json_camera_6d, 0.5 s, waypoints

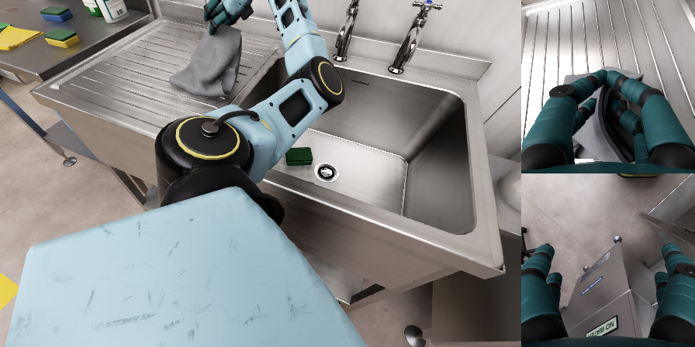R 427 302 110, 0 60 80, -34 -75 56, 112, tips 19 -66 131, 19 66 131, -19 66 131, -19 -66 131. L -128 -412 633, -69 14 71, 53 -57 63, 0, tips 18 4 132, 19 -6 133, -19 -18 132, -19 4 132. Camera 1302, 0 -59 -80
{"right": {"position": [0.427, 0.302, 0.110], "rotation": [-0.940, 0.275, -0.204, -0.342, -0.754, 0.560], "gripper": 0.112, "thumb": [0.019, -0.066, 0.131], "index": [0.019, 0.066, 0.131], "middle": [-0.019, 0.066, 0.131], "ring": [-0.019, -0.066, 0.131]}, "left": {"position": [-0.128, -0.412, 0.633], "rotation": [-0.494, -0.812, -0.310, 0.534, -0.565, 0.628], "gripper": 0.000, "thumb": [0.018, 0.004, 0.132], "index": [0.019, -0.006, 0.133], "middle": [-0.019, -0.018, 0.132], "ring": [-0.019, 0.004, 0.132]}}

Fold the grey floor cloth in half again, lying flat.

{"right": {"position": [0.426, 0.302, 0.110], "rotation": [-0.940, 0.275, -0.204, -0.342, -0.755, 0.560], "gripper": 0.112, "thumb": [0.019, -0.066, 0.131], "index": [0.019, 0.066, 0.131], "middle": [-0.019, 0.066, 0.131], "ring": [-0.019, -0.066, 0.131]}, "left": {"position": [-0.148, -0.411, 0.583], "rotation": [-0.488, -0.816, -0.310, 0.538, -0.561, 0.629], "gripper": 0.000, "thumb": [0.018, -0.012, 0.123], "index": [0.019, 0.019, 0.118], "middle": [-0.019, 0.005, 0.122], "ring": [-0.019, -0.016, 0.119]}}
